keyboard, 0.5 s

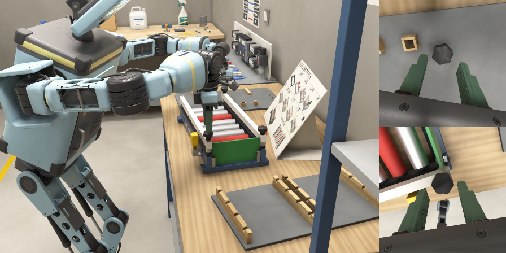R 48 501 1145, 0 100 0, 10 0 -99, 41. L 135 607 1750, 0 100 0, -98 0 18, 42. Base. Camera 682, -1 41 91, 100 2 0

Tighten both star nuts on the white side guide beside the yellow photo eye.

L> f37 s1
